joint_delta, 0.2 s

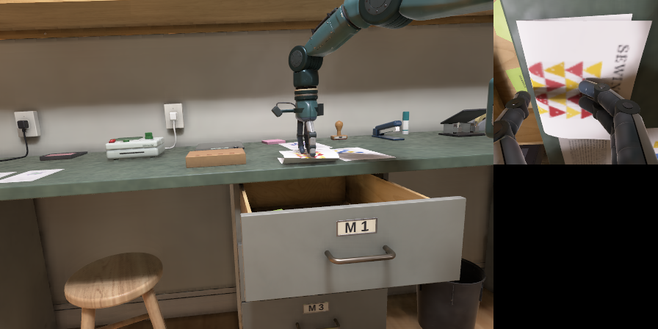R joints -28 -4 68 49 0 63 33, 565 309 220, 0 0 -100, 100 -1 0, 49, tips 0 -54 122, 10 10 123, -10 9 123. Torso joints 655. Camera -228 532 336, 98 -8 -18, -9 -99 -5

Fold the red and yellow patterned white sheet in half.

R498503507488495500512499t500500500i500500500m500501501
